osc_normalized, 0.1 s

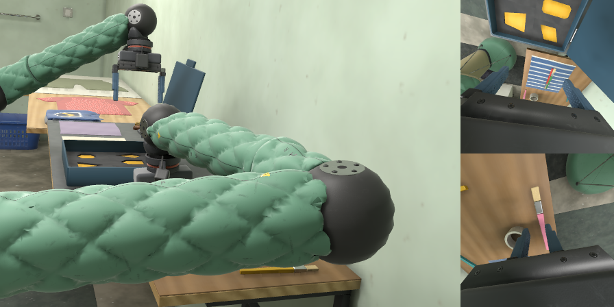R 546 100 61, 8 -1 -100, -99 10 -8, 31. L 597 536 252, -2 -21 -98, 100 -9 0, 110. Camera 215 -846 476, 43 87 -24, 90 -41 11

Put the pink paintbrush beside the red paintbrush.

[-0.015, -0.051, -0.029, 0.003, 0.021, -0.004, 0.43, 0.000, 0.000, 0.000, 0.000, 0.000, 0.000, -1.00]
